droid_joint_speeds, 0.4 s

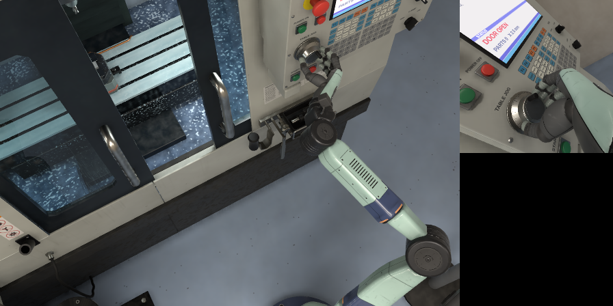R joints -55 -48 -73 84 54 -56 -20, 239 -634 1353, 70 -71 0, -71 -70 -1, 48, tips 16 16 124, 22 78 126, 4 78 126, -12 70 122, -28 72 109. Camera 176 142 2381, 17 -39 -90, -96 -29 -6

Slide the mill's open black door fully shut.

[0.00, 0.00, 0.00, 0.00, 0.00, 0.00, 0.00, 0.37, -0.003, -0.011, 0.000, -0.003, 0.013, 0.000, 0.000, 0.012, 0.000, 0.000, 0.029, 0.000, 0.000, 0.032, 0.000]
